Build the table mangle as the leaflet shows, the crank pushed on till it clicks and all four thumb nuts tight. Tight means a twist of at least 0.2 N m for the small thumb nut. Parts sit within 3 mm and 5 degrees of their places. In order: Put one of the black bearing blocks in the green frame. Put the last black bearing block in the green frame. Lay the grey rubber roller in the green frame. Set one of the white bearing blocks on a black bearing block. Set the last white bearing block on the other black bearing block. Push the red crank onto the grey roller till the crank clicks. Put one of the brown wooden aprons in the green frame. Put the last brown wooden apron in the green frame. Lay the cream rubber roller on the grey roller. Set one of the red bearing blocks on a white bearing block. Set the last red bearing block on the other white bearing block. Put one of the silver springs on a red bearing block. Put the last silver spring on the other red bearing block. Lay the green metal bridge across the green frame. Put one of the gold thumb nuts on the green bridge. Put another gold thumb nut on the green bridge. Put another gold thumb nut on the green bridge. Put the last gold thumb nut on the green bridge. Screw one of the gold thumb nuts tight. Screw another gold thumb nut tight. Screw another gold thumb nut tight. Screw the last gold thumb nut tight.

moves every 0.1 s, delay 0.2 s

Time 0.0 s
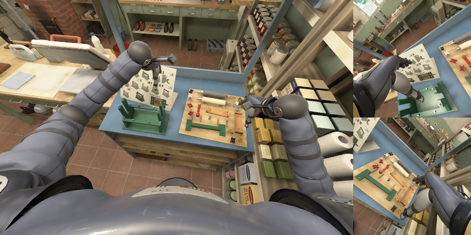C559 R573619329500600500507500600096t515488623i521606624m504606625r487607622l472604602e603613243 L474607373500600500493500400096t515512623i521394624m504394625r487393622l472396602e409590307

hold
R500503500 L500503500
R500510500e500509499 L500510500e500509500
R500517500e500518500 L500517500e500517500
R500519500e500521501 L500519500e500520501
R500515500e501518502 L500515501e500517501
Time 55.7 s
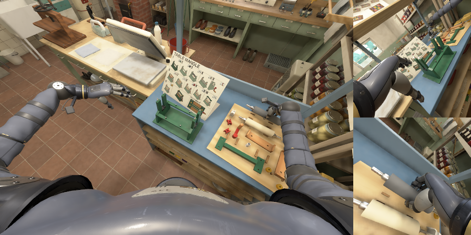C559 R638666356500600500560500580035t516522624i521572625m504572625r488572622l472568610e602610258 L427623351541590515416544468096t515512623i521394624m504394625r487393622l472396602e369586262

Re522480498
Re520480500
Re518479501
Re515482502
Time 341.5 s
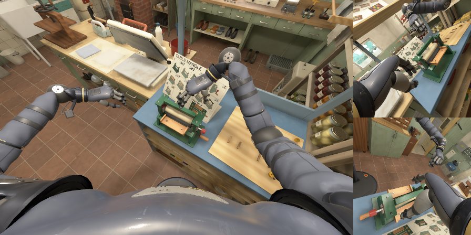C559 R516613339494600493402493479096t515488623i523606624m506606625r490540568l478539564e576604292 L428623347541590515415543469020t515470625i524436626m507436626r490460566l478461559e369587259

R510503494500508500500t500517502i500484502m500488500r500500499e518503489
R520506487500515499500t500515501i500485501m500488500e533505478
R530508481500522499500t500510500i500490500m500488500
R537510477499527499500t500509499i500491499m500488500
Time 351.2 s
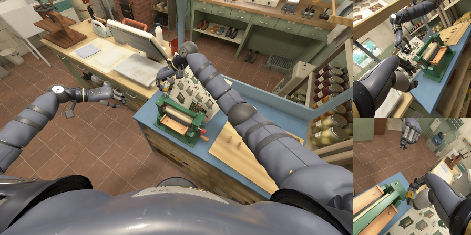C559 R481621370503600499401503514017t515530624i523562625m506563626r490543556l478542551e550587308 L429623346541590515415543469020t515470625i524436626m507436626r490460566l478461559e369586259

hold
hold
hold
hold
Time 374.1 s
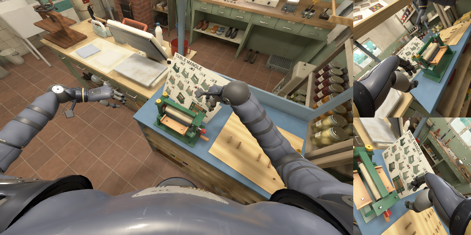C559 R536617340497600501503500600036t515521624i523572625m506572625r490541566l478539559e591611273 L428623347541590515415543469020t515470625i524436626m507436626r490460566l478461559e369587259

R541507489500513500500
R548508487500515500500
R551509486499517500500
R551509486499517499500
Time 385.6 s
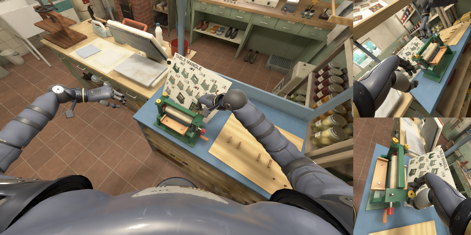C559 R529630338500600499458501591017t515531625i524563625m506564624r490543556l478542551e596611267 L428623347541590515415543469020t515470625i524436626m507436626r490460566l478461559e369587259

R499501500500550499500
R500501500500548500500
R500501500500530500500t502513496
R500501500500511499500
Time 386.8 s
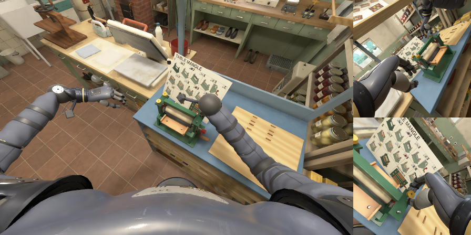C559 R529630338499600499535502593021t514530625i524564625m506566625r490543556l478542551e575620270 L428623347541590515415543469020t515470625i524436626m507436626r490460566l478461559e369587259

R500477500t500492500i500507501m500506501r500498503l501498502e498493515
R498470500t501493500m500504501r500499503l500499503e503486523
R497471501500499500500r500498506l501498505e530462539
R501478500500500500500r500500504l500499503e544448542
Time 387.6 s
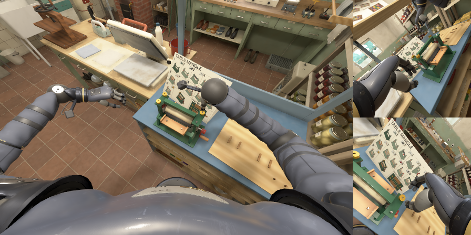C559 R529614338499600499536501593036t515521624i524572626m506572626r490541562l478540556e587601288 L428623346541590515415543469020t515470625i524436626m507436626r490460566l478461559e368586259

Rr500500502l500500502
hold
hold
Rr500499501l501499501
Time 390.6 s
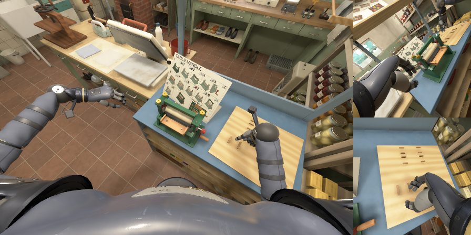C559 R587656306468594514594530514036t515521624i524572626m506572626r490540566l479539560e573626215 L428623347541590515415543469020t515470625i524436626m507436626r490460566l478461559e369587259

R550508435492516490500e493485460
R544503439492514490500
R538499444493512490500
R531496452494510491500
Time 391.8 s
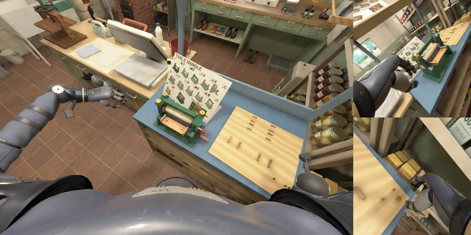C559 R627659252500600500595500469036t515521624i524572626m506572626r490540566l479539560e568613186 L428623347541590515415543469020t515470625i524436626m507436626r490460566l478461559e369587259

hold
hold
R500499500
hold
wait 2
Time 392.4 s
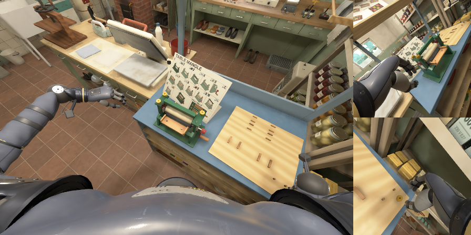C559 R627659252500600500595500469036t515521624i524572626m506572626r490540566l479539560e568613186 L428623347541590515415543469020t515470625i524436626m507436626r490460566l478461559e369587259

R499511500t500498500i500503500m500502500e506496497
R499522500e511494495
R500528500e506498499
R500530500
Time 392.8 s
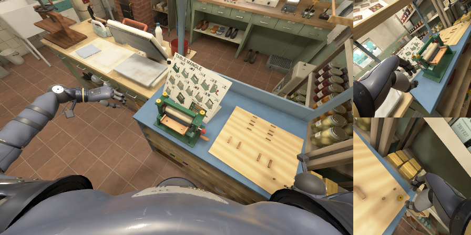C559 R627663252500600500595500469039t515520624i524574626m506574626r490540566l479539560e570612185 L428623347541590515415543469020t515470625i524436626m507436626r490460566l478461559e369587259

R499529501
R499527500
R499521500
R500513500
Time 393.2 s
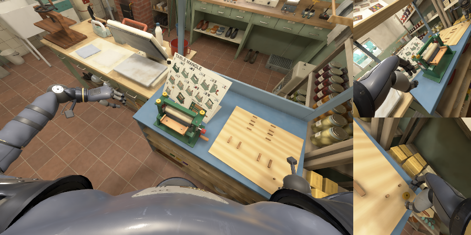C559 R627676252500600500595500469040t515519624i524575626m506574626r490540566l479539560e568614187 L428623347541590515415543469020t515470625i524436626m507436626r490460566l478461559e369586259

R501507500
hold
hold
hold
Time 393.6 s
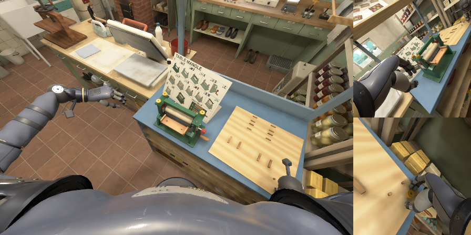C559 R627680252500600500595500469040t515519624i524575626m506574626r490540566l479539560e568615188 L428623347541590515415543469020t515470625i524436626m507436626r490460566l478461559e369586259

Rt500506500i499494500m500495500
hold
Rt500506500i500494500m500495500
Rt500505500i500494500m500494500
Rt500504500i500494500m500495500
Rt500504500i500494500m500494500
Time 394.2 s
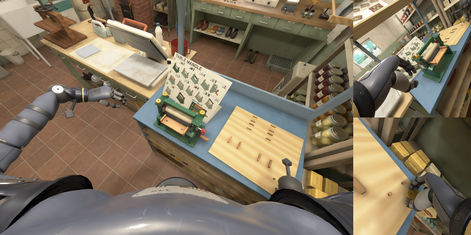C559 R627680252500600500595500469029t515525624i524568626m506569626r490540566l479539560e568615188 L428623347541590515415543469020t515470625i524436626m507436626r490460566l478461559e369587259

Rt500505500i500494500m500494500
Rt500500499i500499500m500494500
Rt500503499i500497499m500498499
Rt501510497i499495498m500497498r500500498l500501498
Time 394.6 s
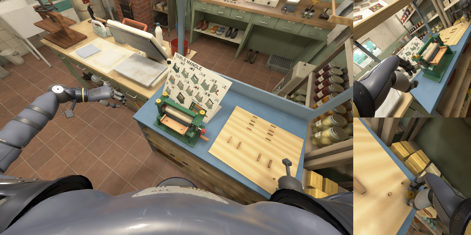C559 R627680252500600500595500469020t515528625i524563626m506563626r490540566l479539560e568615188 L428623347541590515415543469020t515470625i524436626m507436626r490460566l478461559e369587259

R500495500t501515496i499493498m500496497r500500497l501500497
R500487500t501512497i499495498m500497498e505496496
R500481500m500496498r500500497l501500497
R500477500i499494498m500495498r500500497
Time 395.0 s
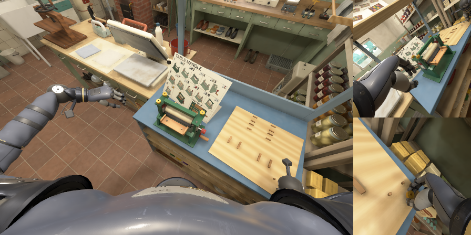C559 R627678252500600500595500469018t515529624i524562626m506562625r490540564l479539558e569614187 L428623347541590515415543469020t515470625i524436626m507436626r490460566l478461559e369587259

R500480500l500500497
Rt501512497r500500497l500500498
R500498500l500500498
Rt502512497r500501497l500501498
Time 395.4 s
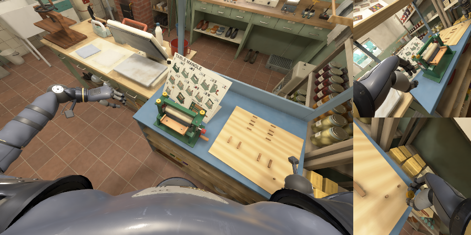C559 R627670252500600500595500469018t515529624i524562625m506563625r490540561l479539555e569613186 L428623347541590515415543469020t515470625i524436626m507436626r490460566l478461559e369586259

Ri499493498
R500500501500499501500t502513497m500494498r500501498l500501498
R497500506500498501500r500501498l500501499
R493500514500495500500l500501499
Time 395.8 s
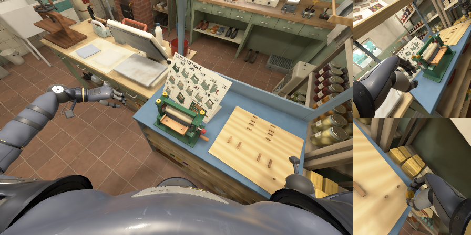C559 R627670252500600500595500469018t515529624i524562625m506563625r490541558l479540552e570613186 L428623347541590515415543469020t515470625i524436626m507436626r490460566l478461559e369586259

R488500524500492500500r499501499l500501499
R483499535500488500500t501514496r499502499
R477496544500484500500i498492498m499493497
R470493552500480500500
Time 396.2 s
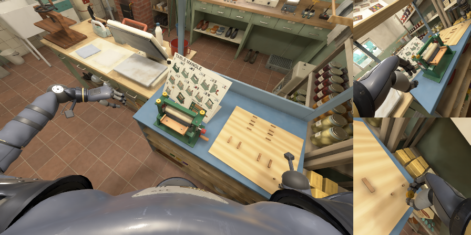C559 R623670260499600500598501479018t515529624i524562625m507563625r490542556l478541551e571615190 L428623347541590515415543469020t515470625i524436626m507436626r490460566l478461559e369586259

R463489559500475500500t502514496
R456482564501469500500
R448475567501464500500
R438466568500457501500
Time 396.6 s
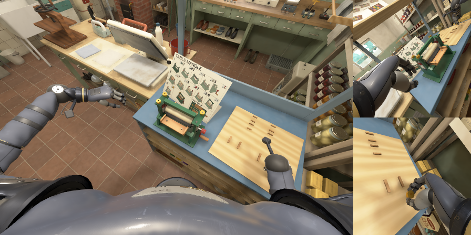C559 R608666285500600499599500513018t515529624i524562626m506562625r490543556l478542551e576620202 L428623347541590515415543469020t515470625i524436626m507436626r490460566l478461559e369586259

R431457563500451501500e529502548
R429452553501447501500e532497550
R431451539500446501500e529494549
R438454524500449501500e525490546
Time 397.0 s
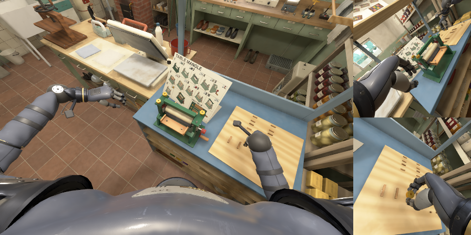C559 R581650313501600500568500573018t515529624i524562626m506562625r490543556l478542551e588622223 L428623347541590515415543469020t515470625i524436626m507436626r490460566l478461559e369587259

R447459512500453501500e522487540
R455465504500458502500e519487534
R463470498500462502500e517487528
R470475494500465502500e515486524
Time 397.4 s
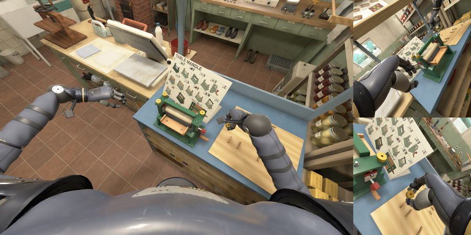C559 R555631323502600500501500600018t515529624i524562626m506562625r490543556l478542551e597617242 L428623347541590515415543469020t515470625i524436626m507436626r490460566l478461559e369587259

R475479492500469502500e513486520
R480482490500473501500e511487517
R484486490500477501500e510488513
R488489491500481502500t501514496m500495498e508489510
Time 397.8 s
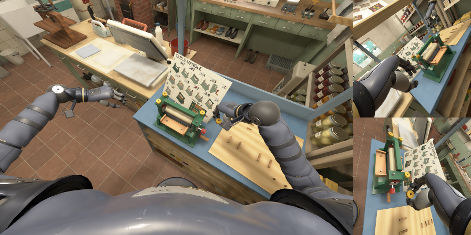C559 R542620321501600500452500588018t515529624i524562626m506562625r490543556l478542551e603611252 L428623347541590515415543469020t515470625i524436626m507436626r490460566l478461559e369587259

R491491492499484501500e508492508
R494494493499488501500e505493506
R497497496500493501500t500512497i499492498m500496499e503496502
R499498498t500510497i499493498m500497499e502498501
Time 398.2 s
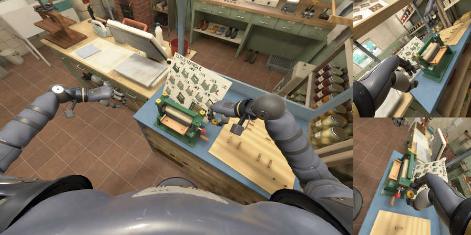C559 R537616317501600500430500571018t515529624i524562626m506562625r490543556l478542551e607607255 L428623347541590515415543469020t515470625i524436626m507436626r490460566l478461559e369587259

hold
hold
Ri499494498
hold
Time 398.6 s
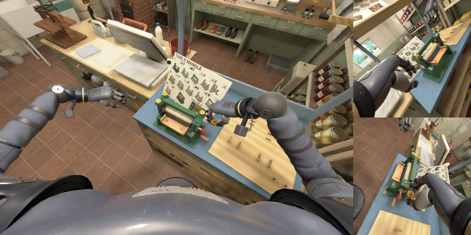C559 R537615316500600501427500568018t514529624i524562626m506562625r490543556l478542551e607607256 L428623347541590515415543469020t515470625i524436626m507436626r490460566l478461559e369586259

R498500501499496500500
R495500503500490500500
R492500506500484500500
R489500508500477500500
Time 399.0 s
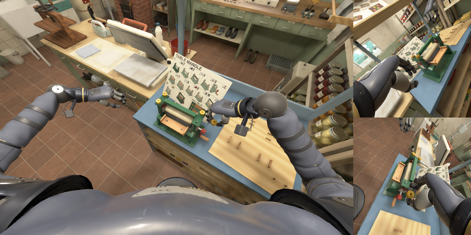C559 R536615317500600500424500565018t514529624i524562626m506563625r490543556l478542551e607606258 L428623347541590515415543469020t515470625i524436626m507436626r490460566l478461559e369586259

R488501509500473500500
R487502509500472500500t502512497i499493498m500495498
R486502509500472500500t502513497i498492498m500494498
R486502509500471501500t502514496i498491497e481498527
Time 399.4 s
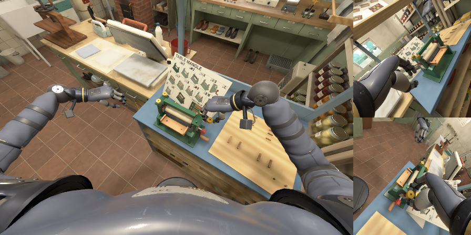C559 R531616320500600500406500534018t514529624i524562626m506563625r490543556l478542551e604604267 L428623347541590515415543469020t515470625i524436626m507436626r490460566l478461559e369586259

R487503509500471501500
R487504509500472500500
R488508508500474500500
R489513507500478500500
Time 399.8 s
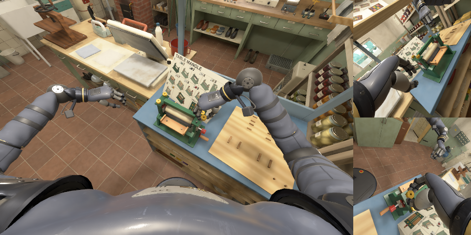C559 R525617324500600500401500490018t515529624i524562626m506562625r490543556l478542551e596603280 L428623347541590515415543469020t515470625i524436626m507436626r490460566l478461559e369586259

R493517505500486500500
R498518502500494500500
R500513499
R500505499
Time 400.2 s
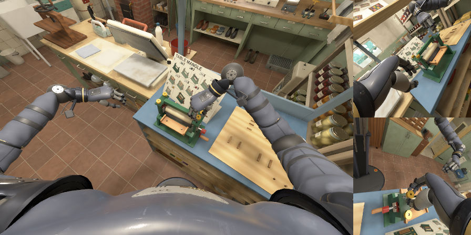C559 R521623327500600499407500463018t515529624i524562626m506562625r490543556l478542551e591603284 L428623346541590515415543469020t515470625i524436626m507436626r490460566l478461559e369586259

hold
R500500500
hold
R500502500
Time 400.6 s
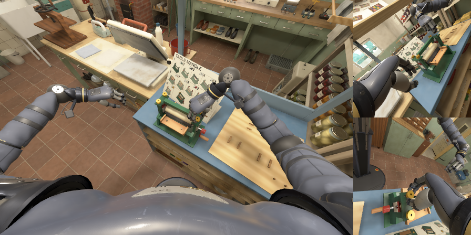C559 R521626327500600500407500462018t515529624i524562626m506562625r490543556l478542551e590604284 L428623347541590515415543469020t515470625i524436626m507436626r490460566l478461559e369587259

R501504499499500500500
R501506499
R500506500
R500504500
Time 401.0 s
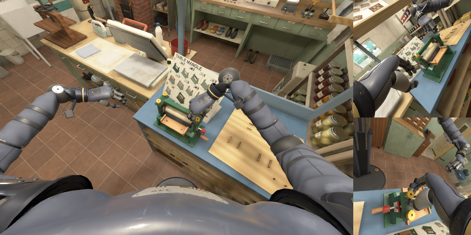C559 R521627327500600499407499462018t515529624i524562626m506562625r490543556l478542551e590604283 L428623347541590515415543469020t515470625i524436626m507436626r490460566l478461559e369587259

hold
R500500500
hold
hold
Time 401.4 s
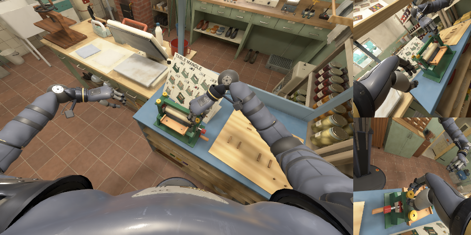C559 R521629327500600499407499462018t515529624i524562626m506562625r490543556l478542551e590604283 L428623347541590515415543469020t515470625i524436626m507436626r490460566l478461559e369587259

R500501500
R500503500
R500504500
R500504500
R500503499500504500500
R500501499500512500500
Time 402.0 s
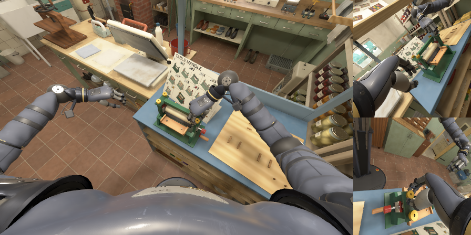C559 R521630327500600499407499463018t515529624i524562626m506562625r490543556l478542551e590605282 L428623347541590515415543469020t515470625i524436626m507436626r490460566l478461559e369587259

R500500500500520500500
R501500500500527500500
R501501499501530500500
R500501500501530500500t503515496
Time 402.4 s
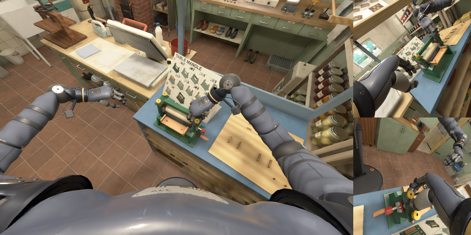C559 R521630327499600499401499484018t514529624i524562625m506562625r490543556l478542551e593607276 L428623347541590515415543469020t515470625i524436626m507436626r490460566l478461559e369587259

R500500500500522500500
R500500500500510500500
hold
R500500500500500500500
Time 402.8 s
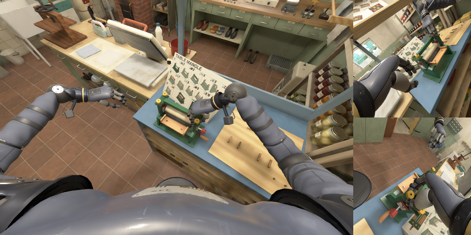C559 R521630327499600499402499522018t514529624i524562625m506562625r490543556l478542551e595610270 L428623347541590515415543469020t515470625i524436626m507436626r490460566l478461559e369587259

Rt503514497i499492498
Rt501507499i499496499m500497499
R500499500t500499500i499500500m500501500
Rt500498500i500502500m500502500 L500498500
Rt500497500i500503500m500503500 L500495500
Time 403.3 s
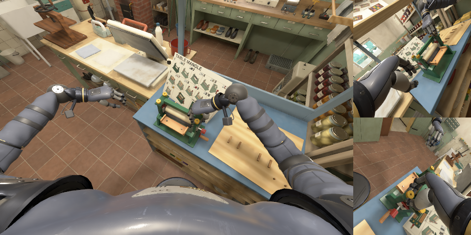C559 R521630327499600499403499522019t515528625i524562626m506562625r490543556l478542551e596610270 L428623347541590515415543469020t515470625i524436626m507436626r490460566l478461559e369587259

R500495500t500497500i500504500m500504500 L500492500
R500487500t500493500i500508500m500509500r500498502l500499502 L500492500
R500480499t500495500i500507500m500507500r500499504l500499503e498497507 L500492500
R500477499r500498507l501498506 L501492500
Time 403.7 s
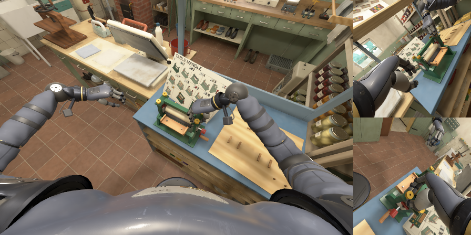C559 R521628327499600500402499522028t514524625i524567626m506568626r490543556l478541551e596609271 L428621347541590515415543469020t515470625i524436626m507436626r490460566l478461559e368585259

R500482500t501500500l500500504 L500494500
Rr500499503l501500502 L500498500
Rr500500502l500500502
Rr500500502
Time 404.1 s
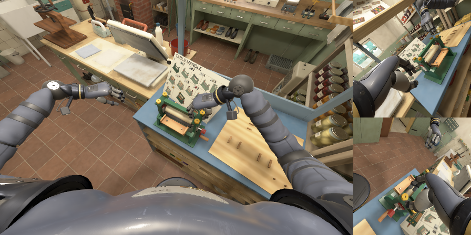C559 R521621326499600499403499522036t515521625i524572626m506572626r490541563l478540556e595608274 L428618347541590515415543469020t515470625i524436626m507436626r490460566l478461559e368584259

L499500499
Rr500500502l501500502 B500500494
B500500481
L501500501 B500500465
Rl500499501 L503500501 B500500451
